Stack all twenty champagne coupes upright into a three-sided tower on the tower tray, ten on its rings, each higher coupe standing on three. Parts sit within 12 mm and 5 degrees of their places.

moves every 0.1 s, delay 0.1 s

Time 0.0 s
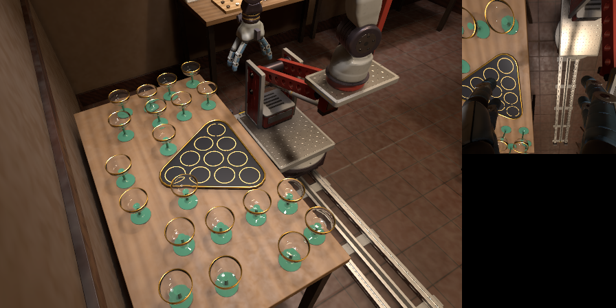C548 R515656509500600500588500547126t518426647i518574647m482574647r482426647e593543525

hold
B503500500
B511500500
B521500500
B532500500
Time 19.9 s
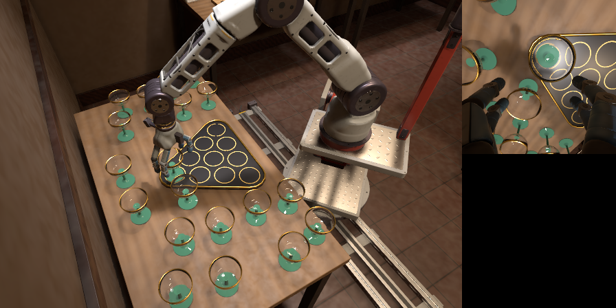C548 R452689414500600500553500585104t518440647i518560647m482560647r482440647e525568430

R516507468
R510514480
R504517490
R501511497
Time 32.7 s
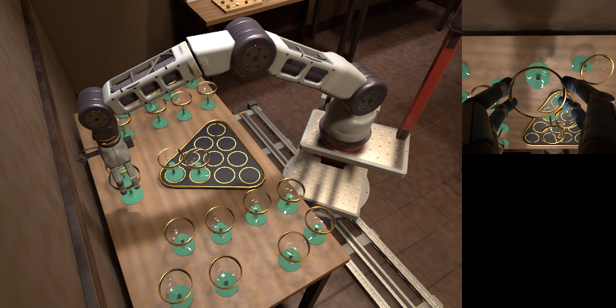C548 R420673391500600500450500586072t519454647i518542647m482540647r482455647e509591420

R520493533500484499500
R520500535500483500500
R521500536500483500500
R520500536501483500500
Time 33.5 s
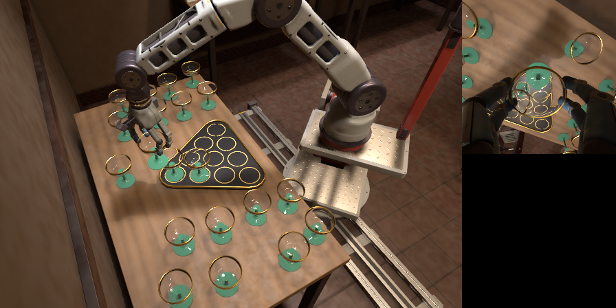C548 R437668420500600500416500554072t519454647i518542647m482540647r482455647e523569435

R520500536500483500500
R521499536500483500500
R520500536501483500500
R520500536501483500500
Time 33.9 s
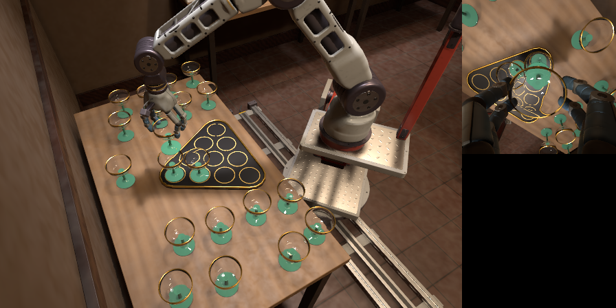C548 R447669437500600499404500527072t519454647i518542647m482540647r482455647e532561444

R520502534500484499500
R516512527500487499500
R512524519500490500500
R506531509
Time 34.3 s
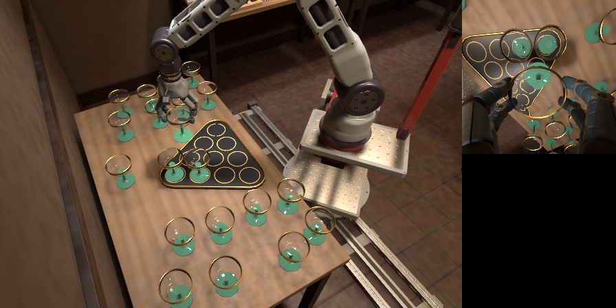C548 R454672450500600500400500506072t519454647i518542647m482540647r482455647e534559449

R502533503
R500535498
R501533498501500500500
R500531497
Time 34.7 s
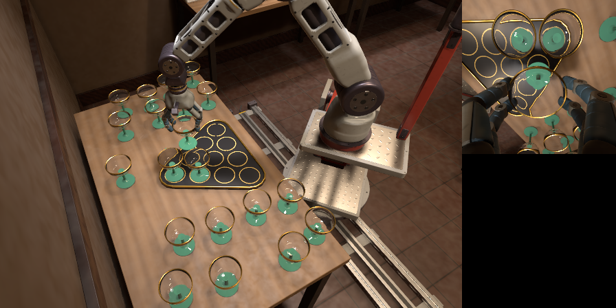C548 R456685451500600500400500503072t519454647i518542647m482540647r482455647e529563450

R500528498500500500500
R500522498
R500515499
R500508499
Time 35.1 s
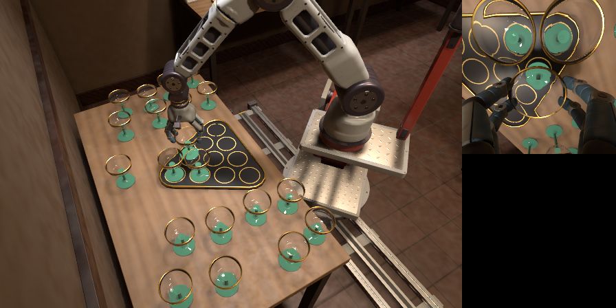C548 R456697451500600500400500503072t519454647i518542647m482540647r482455647e523568449

hold
hold
hold
R499501499
R498503498
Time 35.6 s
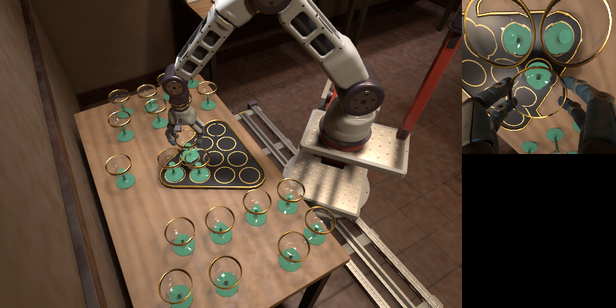C548 R456699450500600500400500503072t519454647i518542647m482540647r482455647e522569449

R498504498
R499503498
R499503499
R500503500
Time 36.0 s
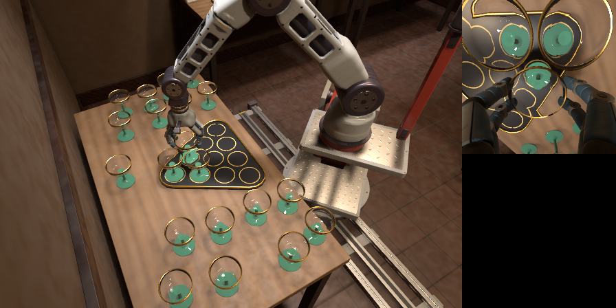C548 R455701449500600500400500503072t519454647i518542647m482540647r482455647e521570449

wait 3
R500500500t500503500i500494500m500494500r500508500
Rt499500500i500500501m500499500r500500501
Rt500499500i500501500m500501500r500499500
Rt500499500
Rt500499500m500501500r500499500
Rt500499500i500501500m500501500r500499500
Rt500495500i500505500m500505500r500495500
Rt500492500i500512500m500512500r500492500
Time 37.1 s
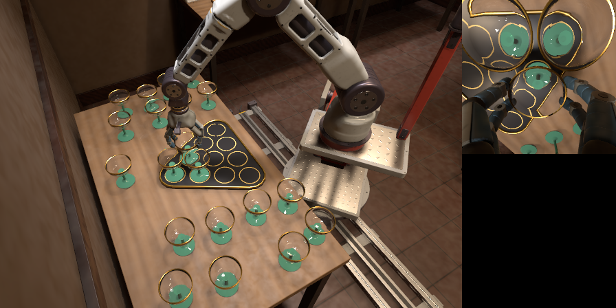C548 R455701450500600500400500503077t519451647i518545647m482542647r482452647e521570449

Rt500490500i500513500m500515500r500490500
Rt500491499i500511499m500513499r500491499
Rt500495499r500495499
Rt500499500
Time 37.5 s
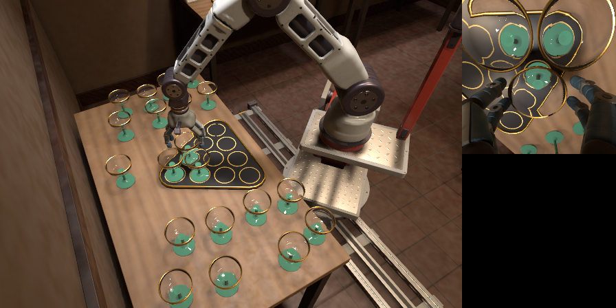C548 R455701450500600500400500503103t519440647i518559647m482558647r482442647e521570449

Ri500501500
hold
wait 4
R500490499
R500479498
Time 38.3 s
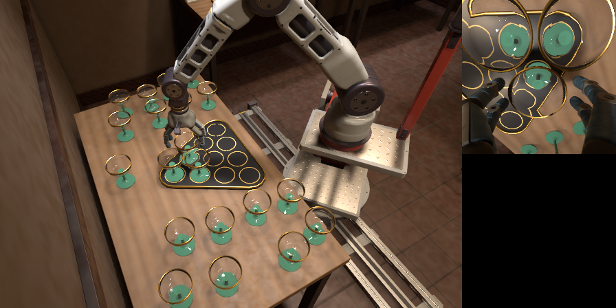C548 R455701450500600500400500503104t519440647i518560646m482559646r482440646e521570449

R500471495500501500500
R500470489500503500500
R501478473500507500500
R502489459500510500500
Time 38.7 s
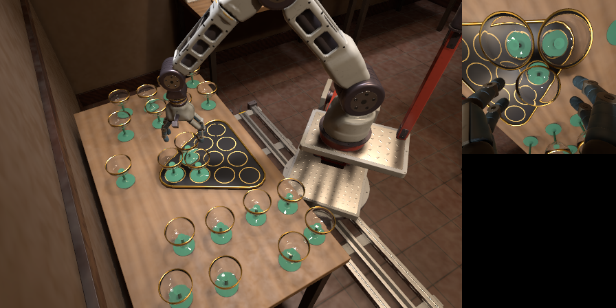C548 R455690447500600500400500505104t519440647i518560646m482560646r482440646e526565448

R502497451500512500500
R501499449500513500500
R501501448500513500500
R501501448499513500500
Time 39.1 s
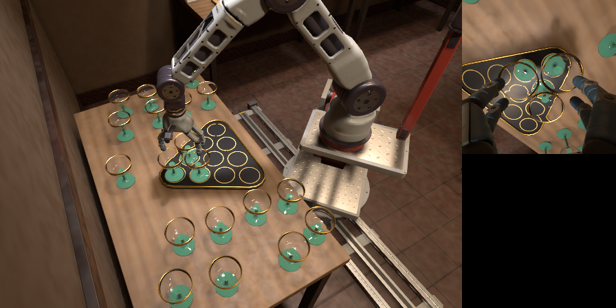C548 R456688428500600500402500522104t519440647i518560646m482560646r482440646e528564438

R502501448499514500500
R502501448500514500500
R502500448500513500500
R501499448499513500500
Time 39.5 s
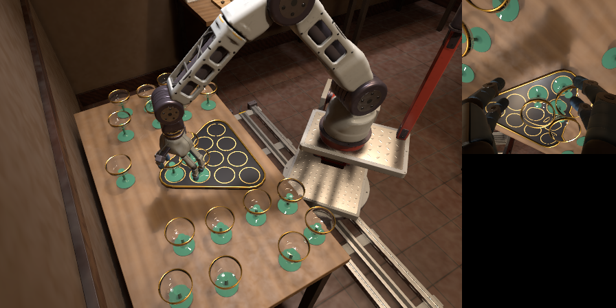C548 R456688405500600501409500541104t519440647i518560646m482560646r482440646e528567427

R501500448499513500500
R502501448499513500500
R502501447500513500500
R502501448500513500500
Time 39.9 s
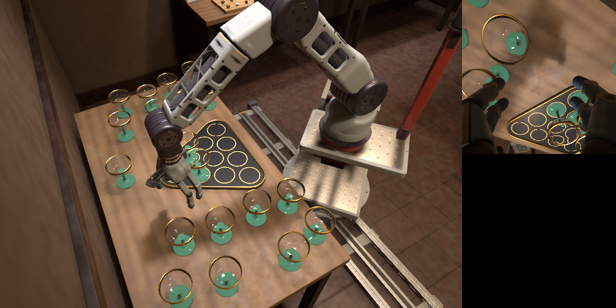C548 R457688380500600500420500560104t519440647i518560646m482560646r482440646e527572413

R502506454499511500500
R501512462499509500500
R501517476500506500500
R500518490
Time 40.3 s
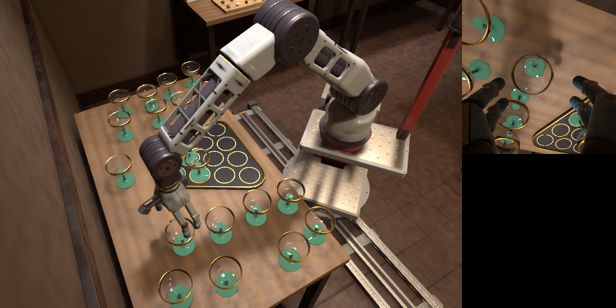C548 R458691362500600500431500572104t519440647i518560646m482560646r482440646e525579404

R500512498
R500505500499500500500
hold
hold
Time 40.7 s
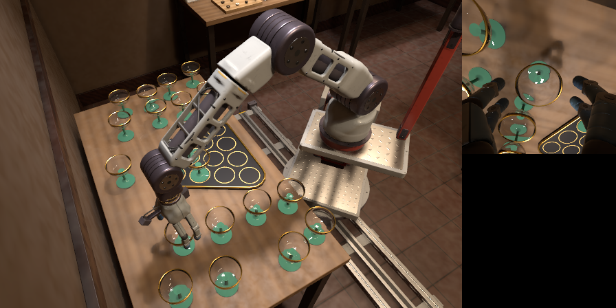C548 R458695361500600500431500573104t519440647i518560646m482560646r482440646e525581403

R500508501
R499516501
R499519501
R500515501
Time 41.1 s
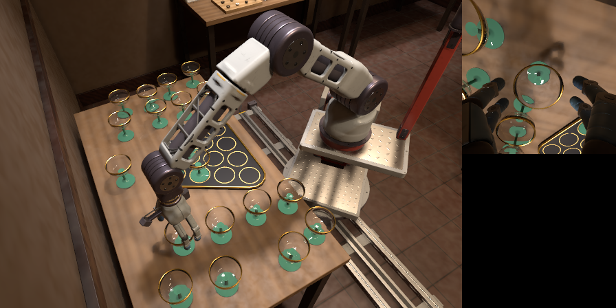C548 R458699361500600500431500573104t519440647i518560646m482560646r482440646e523582403

R501509500
hold
hold
Rt500502500i500498500m500498500r500502500
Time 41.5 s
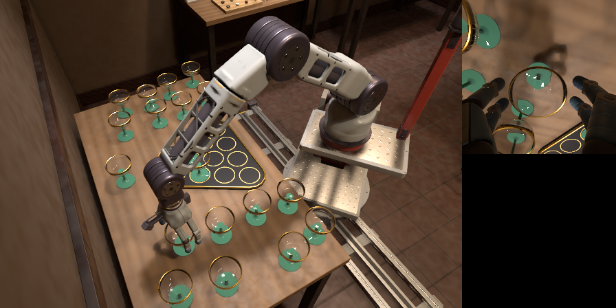C548 R458703361500600500431500573104t519440647i518560646m482559646r482440646e522584402

Rt500506500i500494500m500494500r500506500
Rt500509500i500491500m500491500r500509500
Rt500510500i500489500m500489500r500510500
Rt500508500i500489500m500489500r500511500
Rt500505500i500489500m500489500r500511500
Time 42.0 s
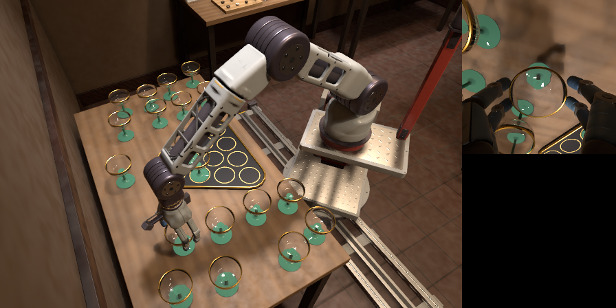C548 R458703361500600500431500573083t519450647i518550646m482549646r482450646e522584402

Rt500505500i500495500m500494500r500505500
Rt500499500i500499500m500499500r500501500
Rt500498500i500495500m500494500r500507500
Rt500502500i500489499m500488499r500512499
Rt500506500i500485499m500484499r500516499
Ri500487499m500486499
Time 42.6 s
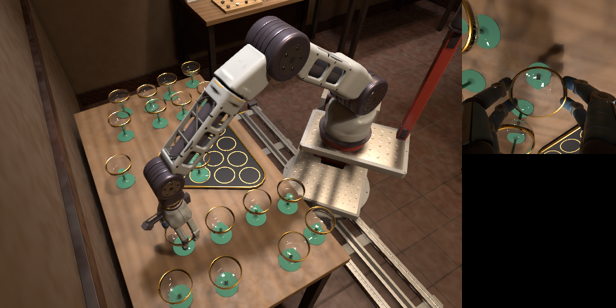C548 R458703361500600500431500573073t519452647i518541646m482542646r482455646e522584402

Rr500516499
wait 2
R500494500
R500488501
R500481502
R502479504
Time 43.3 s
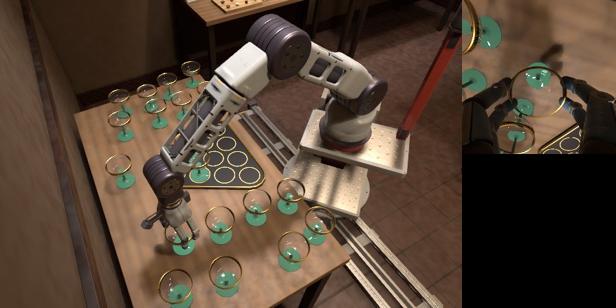C548 R458700361500600500431500573072t519452647i518541646m482542646r482455646e523583402

R509482514500502500500
R517489527500503500500
R523495538500503500500
R526498543500504500500
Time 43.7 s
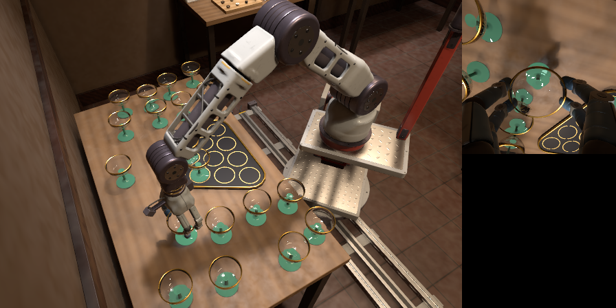C548 R463693369500600500433500575072t519452647i518541646m482542646r482455646e529573409

R528499545501504500500
R528499545501504499500
R528499546500504499500
R528499547500505500500
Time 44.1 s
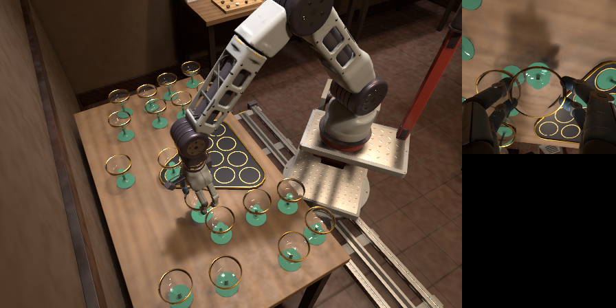C548 R474693388500600500438500578072t519452647i518541646m482542646r482455646e536563420

R528499547501504500500
R528500546501504499500
R528500545500504499500
R526499546500504500500
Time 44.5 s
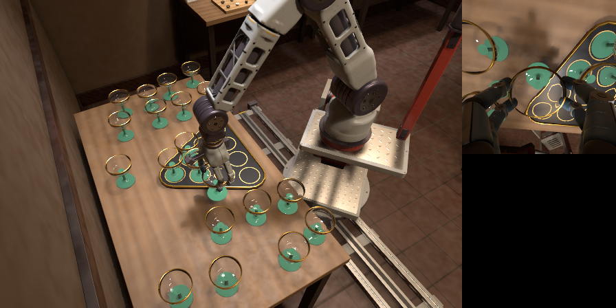C548 R485693406500600500442500582072t519452647i518541646m482541646r482455646e541557427

R519499548501504500500
R511500549501504500500
R498501548500504500500
R488501546500504499500
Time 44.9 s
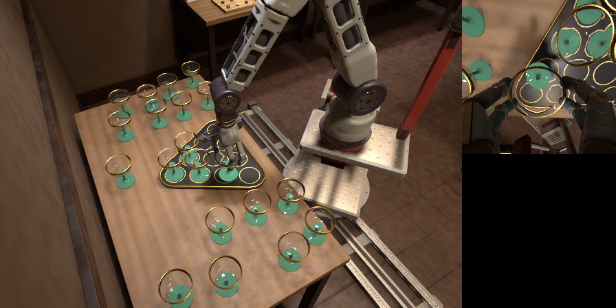C548 R493693426500600500448500585072t519452647i518541646m482541646r482455646e546552438

R479501542501503499500
R476501537501502500500
R478504527501502501500
R483509518
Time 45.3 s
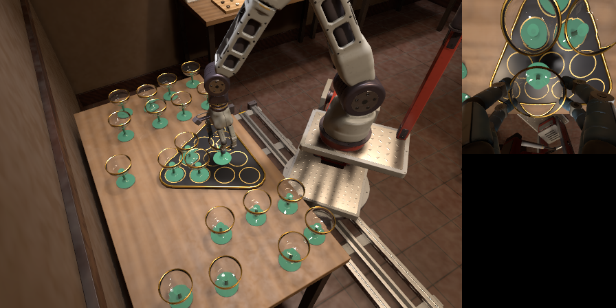C548 R486694445500600499451501587072t519452647i518541646m482541646r482455646e542554446

R488512508
R493512501
R497507498
hold
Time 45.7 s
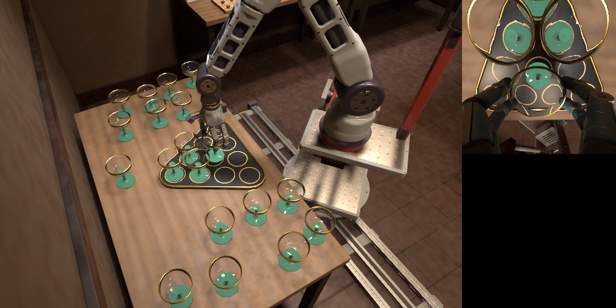C548 R481698449500600500452500588072t519452647i518541646m482541646r482455646e535558449

hold
hold
R498501500
R496503500
R496504500
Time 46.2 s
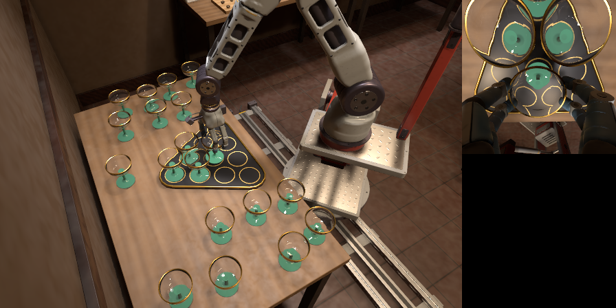C548 R480699449500600500452500588072t519452647i518541646m482541646r482455646e535559448

R497503500
R498503500
hold
R500501500
